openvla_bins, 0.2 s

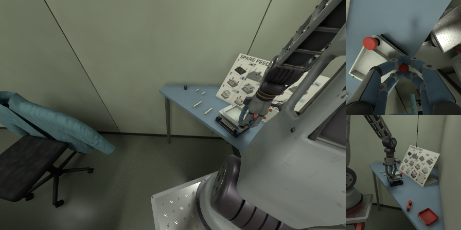R 338 35 538, 0 69 73, -31 69 -65, 0, tips 18 -5 146, 18 5 146, -18 5 146, -18 -4 146. Base. Camera 527, 0 -69 -73

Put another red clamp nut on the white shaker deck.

128 128 128 128 114 114 0 128 120 132 128 137 134 128 137 134 128 119 135 128 128 128
